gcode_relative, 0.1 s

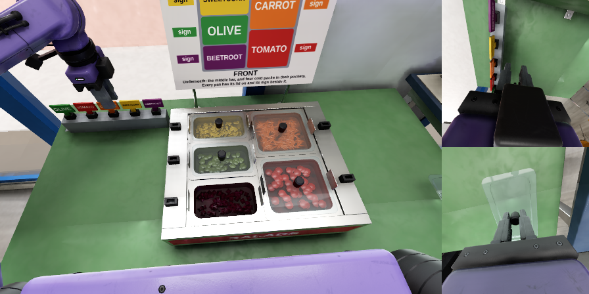R 236 -644 848, 1 0 -100, -4 -100 0, 21. L 526 258 972, 1 0 -100, -100 0 -1, 21. Base. Head -4 58. Camera 119 -5 1360, 53 -4 -85, -7 -100 0

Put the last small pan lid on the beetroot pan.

T1 G91 G1 X5.4 Y9.8 Z6.0 A0.0 B0.5 C1.0 S0.0
